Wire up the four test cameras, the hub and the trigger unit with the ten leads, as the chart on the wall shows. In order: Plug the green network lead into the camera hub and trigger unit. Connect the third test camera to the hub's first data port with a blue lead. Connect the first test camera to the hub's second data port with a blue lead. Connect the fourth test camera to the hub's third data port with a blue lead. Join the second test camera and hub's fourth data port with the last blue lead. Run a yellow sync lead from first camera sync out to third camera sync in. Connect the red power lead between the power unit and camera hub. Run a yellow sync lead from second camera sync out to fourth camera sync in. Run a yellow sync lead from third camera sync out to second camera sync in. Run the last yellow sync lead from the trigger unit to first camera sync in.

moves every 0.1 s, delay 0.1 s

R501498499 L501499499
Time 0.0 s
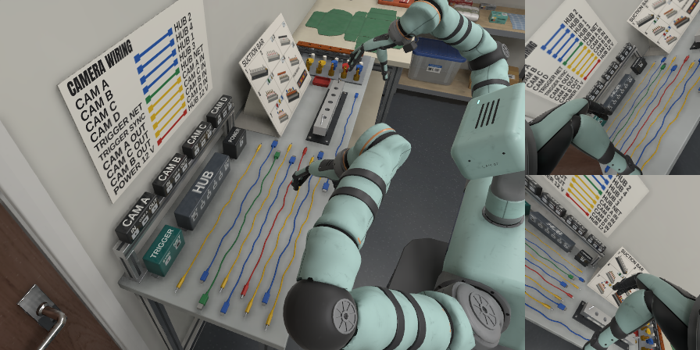C546 R572627474500600500415500552081t513490603i518589604m503589605e655619479 L531644379500600500585500448081t513510603i518411604m503410605e519610299

R501496498 L501496499
R502491498e500493499 L502491498e505490497
R503484498501500501500e502485498 L502484498501500501500e509480495
R503477497e503479497 L503478497e509475495
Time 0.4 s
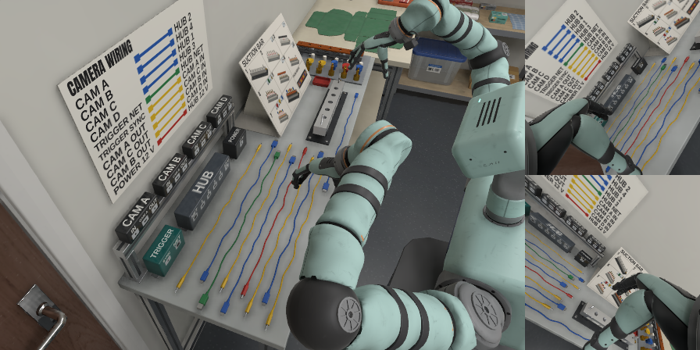C546 R573625474500600500415500552081t513490603i518589604m503589605e655618479 L531642379500600500585500448081t513510603i518411604m503410605e521608298

R503475497e500476497 L503475497e509473496
R501472498e499475496 L501472498e510472496
R500476500e499477497 L500476499e508475498
R499478500e500478497 L500478500e506477498
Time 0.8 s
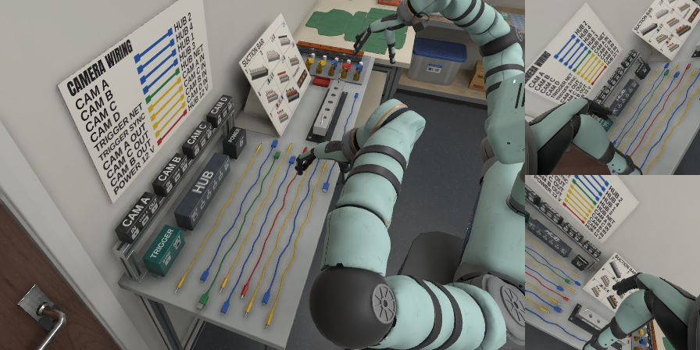C546 R574613473499600501415499552081t513490603i518589604m503589605e656607477 L532630378499600501585501448081t513510603i518411604m503410605e525596296

R499478499e501477496 L500479500e506477498
R501478499e501478497 L501479499e506478498
R501478499e501478497 L500478498e505478498
R501477499e501476497 L500477499e506477499
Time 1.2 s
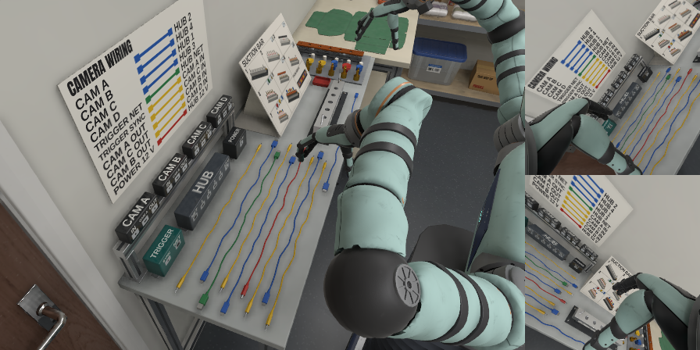C546 R573603473499600500415499552081t513490603i518589604m503589605e657597476 L532621378499600500585501448081t513510603i518411604m503410605e529585294

R500478499e501477497 L501478499e505477499
R499479499e500477497 L500478499e505478499
R499478499e500477497 L499478499e505478499
R500479499e501477497 L500480499e504478500
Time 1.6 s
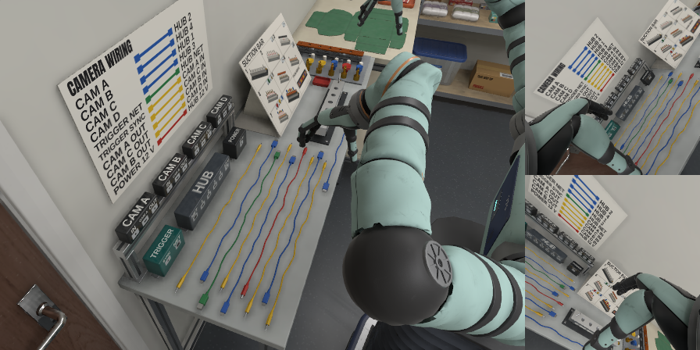C546 R573594473499600500415499552081t513490603i518589604m503589605e658587474 L532611378499600501585501448081t513510603i518411604m503410605e531574293

R500479499500500500500e501477497 L500479499500500500500e504478500
R500479499e500477497 L500479500e504478500
R500482500e501479498 L500482500e503479500
R500487500500500500500e501483499 L500487499e502483500
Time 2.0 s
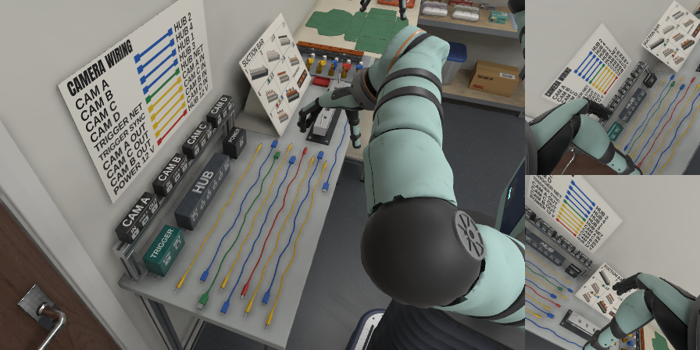C546 R573585473500600500415500552081t513490603i518589604m503589605e658576473 L531602379500600500585500448081t513510603i518411604m503410605e533564293

R500493499e500490499 L500493499500500500500e501490500
R500498499 L500498499
hold
hold
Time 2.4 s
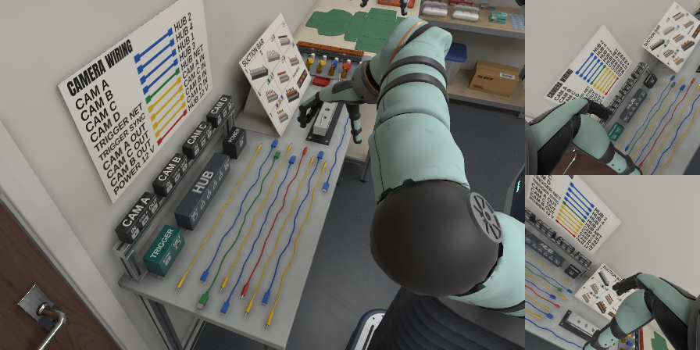C546 R573584474500600500415500552081t513490603i518589604m503589605e659571472 L531601379500600500585500448081t513510603i518411604m503410605e534559293

hold
hold
L501498498
L501501499500501499500
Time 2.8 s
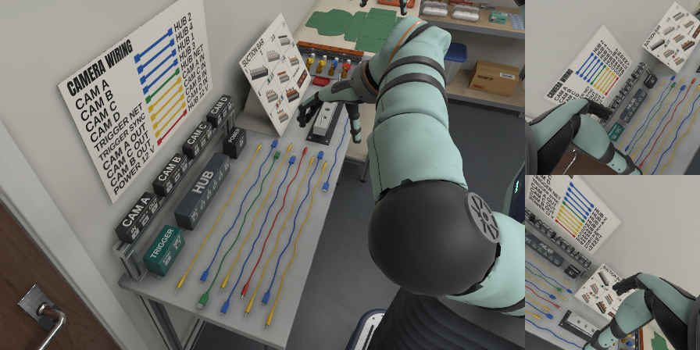C546 R573583474500600500415500552081t513490603i518589604m503589605e659572472 L531600379500600500585500448081t513510603i518411604m503410605e534559293

L500507500501504497500
L499513500501506496500
L498517500502508495500e488521494
L498521499503510494500e486528491
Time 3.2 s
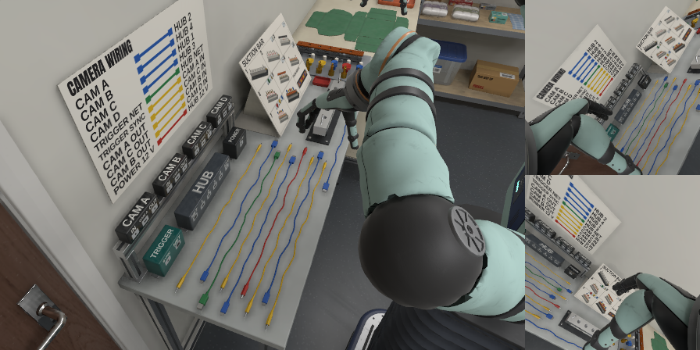C546 R573583474500600500415500552081t513490603i518589604m503589605e659572472 L531605379505600501581497442081t513510603i518411604m503410605e532562292

L497525498504511493500e486533487
L497528497506512493500e488537484
L497529495508513494500e491539480
L496530492509513496500e494541476
